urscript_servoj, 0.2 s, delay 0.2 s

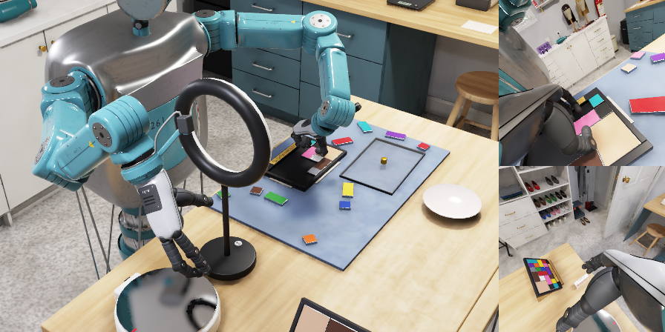R joints 103 43 -39 52 57 -102 71, 631 -432 328, 25 61 -75, 50 -75 -44, 96, tips 15 -12 123, 21 106 124, 4 106 125. L joints 100 39 -109 93 113 -103 -124, 400 269 24, 0 21 -98, 100 -2 0, 18, tips 17 -24 107, 17 -70 109, 7 -44 66. Torso joints 283. Base. Camera 1172 -1025 1010, -50 66 -57, 80 60 -1
servoj([1.7926, 0.7547, -0.6798, 0.9015, 0.9873, -1.7829, 1.2414]) # right
rq_move(0) # right
set_thumb([0.015, -0.012, 0.123]) # right
set_index([0.021, 0.106, 0.124]) # right
set_middle([0.004, 0.106, 0.125]) # right
servoj([1.7452, 0.6745, -1.9104, 1.6206, 1.9778, -1.7993, -2.1656]) # left
rq_move(208) # left
set_thumb([0.017, -0.024, 0.107]) # left
set_index([0.017, -0.070, 0.109]) # left
set_middle([0.007, -0.044, 0.066]) # left
set_torso([0.283])
set_base([0.000, 0.000, 0.0000])

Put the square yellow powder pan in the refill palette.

servoj([1.7901, 0.7548, -0.6798, 0.9008, 0.9876, -1.7808, 1.2407]) # right
servoj([1.7775, 0.6012, -1.8577, 1.7152, 2.1116, -1.7222, -1.9949]) # left
rq_move(200) # left
set_thumb([0.016, -0.022, 0.106]) # left
set_index([0.016, -0.072, 0.108]) # left
set_middle([0.007, -0.043, 0.074]) # left
